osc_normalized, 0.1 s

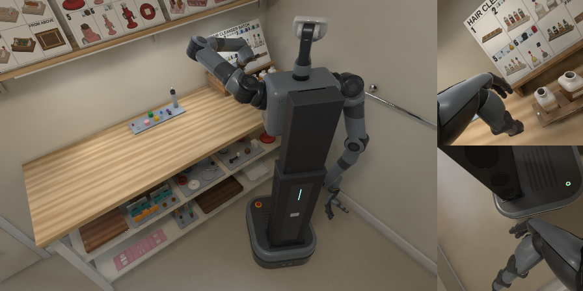R -118 -299 467, -80 -39 -46, 23 52 -82, 96, tips 17 -13 122, 29 106 123, 6 107 125, -18 107 121. L 561 190 1051, 1 -2 -100, -83 -56 0, 65, tips 17 -6 124, 27 -87 125, 6 -87 125, -13 -40 67. Base. Camera -859 382 1896, 71 -2 -70, -10 -99 -8

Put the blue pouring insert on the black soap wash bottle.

[0.000, 0.000, 0.000, 0.000, 0.000, 0.000, -1.00, 0.000, 0.000, 0.000, 0.000, 0.000, 0.000, 0.000, 0.000, 0.000, 0.000, 0.000, 0.000, -0.027, 0.145, 0.002, 0.003, -0.002, 0.024, -0.33, 0.000, 0.000, 0.000, 0.000, 0.000, 0.000, 0.000, 0.000, 0.000, 0.000, 0.000, 0.000, 0.000, 0.000, 0.000]
